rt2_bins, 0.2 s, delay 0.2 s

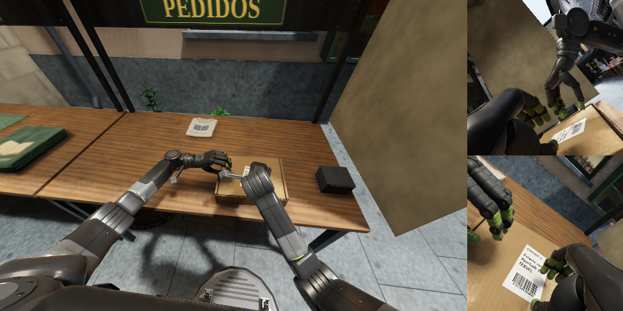R 450 -28 935, 16 -1 -99, 98 -14 16, 39, tips 15 20 124, 21 74 125, 4 74 125, -12 74 122, -28 77 109. L 480 91 944, 3 -81 -59, -2 58 -81, 29, tips 15 -25 124, 21 -68 125, 4 -70 125, -13 -72 122, -27 -74 109. Base. Camera 74 11 1463, 69 8 -72, 11 -99 0

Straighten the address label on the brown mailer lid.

0 128 128 128 128 128 128 151 128 128 128 128 128 128 128 128 128 128 128 128 128 128 128 128 128 128 128 128 128 166 128 128 128 128 128 128 128 128 128 128 128 128 128 128 128 128 128 128
